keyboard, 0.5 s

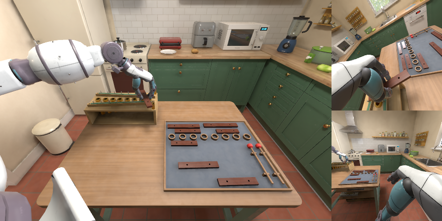R 585 218 -250, -47 83 30, 33 -15 93, 119, tips 21 -13 152, 30 130 154, 6 130 155. L -107 369 600, 0 100 0, -93 0 -37, 24, tips 21 -36 153, 33 -80 155, 9 -80 155. Base. Head 40 38. Camera 1370, 0 61 79, 100 0 0

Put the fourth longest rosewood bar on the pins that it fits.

L> a103 w49 e14 x15
